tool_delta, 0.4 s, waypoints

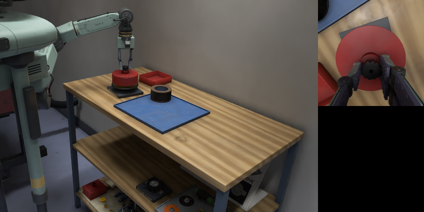R -148 463 1494, 0 100 0, -97 0 -24, 30. Base. Camera 607, 2 41 91, 100 -5 0

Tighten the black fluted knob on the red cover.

R499499500500500605491 B500500500
